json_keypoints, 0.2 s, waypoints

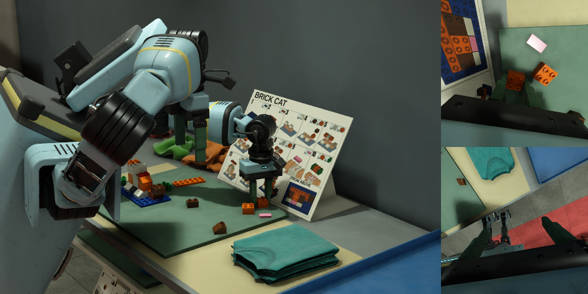R 317 -294 1139, 0 0 -100, 0 -100 0, 110. L 650 70 828, 0 0 -100, -100 2 0, 31. Base. Camera -165 -1648 1613, 36 88 -31, 92 -38 -1
{"right": {"points": [316.5, -293.8, 1259.1, 316.6, -228.8, 1139.1, 316.6, -358.8, 1139.1]}, "left": {"points": [650.0, 69.3, 947.7, 624.5, 70.1, 827.8, 675.4, 69.1, 827.7]}, "base": [0.0, 0.0, 0.000]}

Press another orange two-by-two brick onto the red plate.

{"right": {"points": [316.5, -293.8, 1259.1, 316.6, -228.8, 1139.1, 316.7, -358.8, 1139.2]}, "left": {"points": [644.9, 73.1, 977.7, 634.6, 73.7, 857.8, 655.1, 73.1, 857.7]}, "base": [-0.6, 0.1, 0.000]}
